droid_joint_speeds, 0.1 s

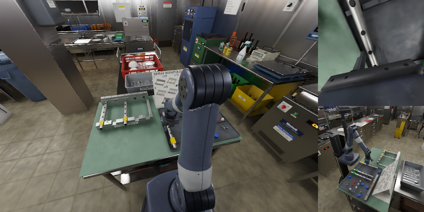R joints 4 28 107 0 44 -4, 421 -25 31, 0 0 -100, -1 -100 0, 34. Torso joints 526. Base. Camera 21 135 656, 70 -16 -69, -22 -98 0

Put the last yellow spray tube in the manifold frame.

[-0.02, 0.03, 0.02, 0.00, -0.05, 0.02, 0.69, 0.000, 0.000, 0.000, 0.00]
